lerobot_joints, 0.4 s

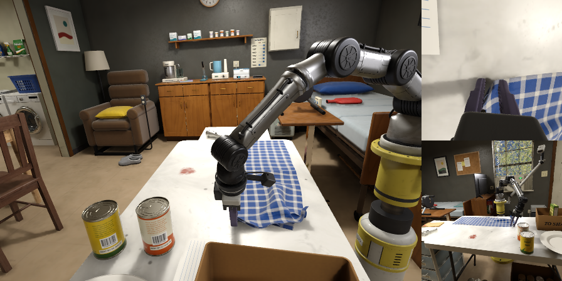R joints -30 59 12 58 -20 63 41, 509 205 21, 0 -36 -93, 0 -93 36, 18. Camera 476 694 419, 16 -93 -34, -99 -14 -6
{"j1.pos": -29.7, "j2.pos": 59.2, "j3.pos": 12.3, "j4.pos": 57.9, "j5.pos": -20.4, "j6.pos": 62.9, "j7.pos": 41.2, "grip.pos": 22}

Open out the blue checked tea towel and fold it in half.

{"j1.pos": -28.5, "j2.pos": 53.8, "j3.pos": 12.8, "j4.pos": 61.3, "j5.pos": -12.5, "j6.pos": 58.4, "j7.pos": 36.0, "grip.pos": 22}
